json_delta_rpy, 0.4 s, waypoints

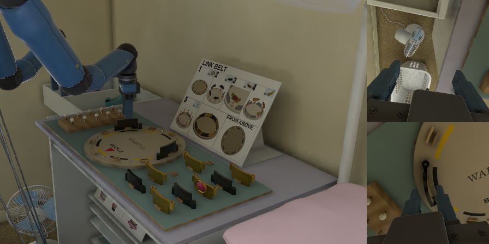R 538 89 86, 0 0 -100, -31 -95 0, 30. L 418 467 96, 0 0 -100, 0 -100 0, 94. Base. Camera -216 -1350 648, 54 77 -34, 82 -57 2

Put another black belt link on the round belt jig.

{"right": {"position": {"x": 1.3, "y": -31.1, "z": 8.9}, "rotation": {"roll": 0.0, "pitch": 0.2, "yaw": -6.2}}, "left": {"position": {"x": -0.1, "y": -0.2, "z": 0.1}}, "base": {"forward": 0.0, "left": 0.2, "turn_left": 0.0}}
